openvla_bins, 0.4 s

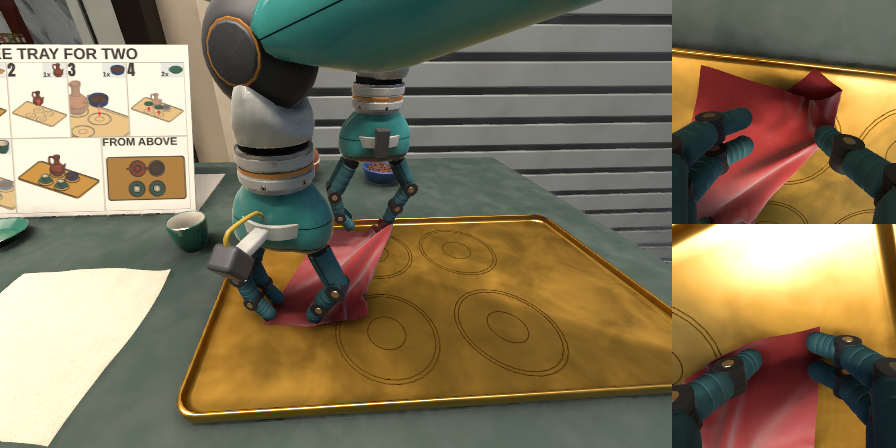R -47 89 302, 0 85 53, -96 -15 23, 32, tips 0 -25 146, 12 24 147, -12 25 146. L 48 -12 409, 0 85 53, 99 -6 9, 44, tips 0 31 145, 12 -31 146, -12 -30 146. Base. Head 14 32. Camera 257, 0 -85 -53

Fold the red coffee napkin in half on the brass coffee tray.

128 128 128 128 128 128 75 128 128 128 128 129 129 128 128 128 131 128 124 128 87 103 61 128 119 126 128 134 126 128 134 126 128 128 128 128 128
